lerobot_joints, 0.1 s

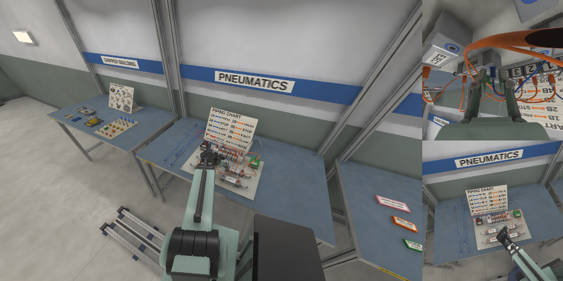R joints 78 78 11 11 -38 -60 71, 45 -565 71, -45 -45 -77, 71 -71 0, 25. Torso joints 712. Base. Camera -23 88 852, 20 -74 -65, -96 -27 0
{"j1.pos": 78.0, "j2.pos": 78.4, "j3.pos": 10.8, "j4.pos": 10.9, "j5.pos": -38.3, "j6.pos": -60.4, "j7.pos": 71.2, "grip.pos": 26, "t1.pos": 712.4, "forward.pos": 0.0, "left.pos": 0.0, "turn_left.pos": 0.0}

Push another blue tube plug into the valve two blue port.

{"j1.pos": 76.8, "j2.pos": 83.0, "j3.pos": 5.2, "j4.pos": 5.2, "j5.pos": -33.3, "j6.pos": -63.3, "j7.pos": 63.4, "grip.pos": 26, "t1.pos": 712.5, "forward.pos": 0.0, "left.pos": 0.0, "turn_left.pos": 0.0}
